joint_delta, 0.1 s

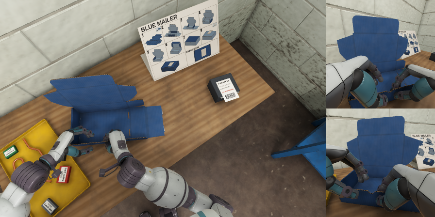R joints 20 15 -34 136 -18 -74 72, 540 13 62, 36 46 -81, 89 -42 15, 0, tips 22 48 152, 31 64 155, 6 67 154. L joints 48 57 -43 129 55 -44 48, 559 79 108, -10 -57 -82, -94 31 -10, 40, tips 21 -28 153, 29 -88 155, 6 -88 154. Torso joints 467. Base. Camera 286 -161 978, 30 -13 -94, -41 -91 0

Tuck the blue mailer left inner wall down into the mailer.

R500500500500500501500500t502526489i497478489m500491495 L488493493483492516487496t500497499i500503499m499500500 B500500500
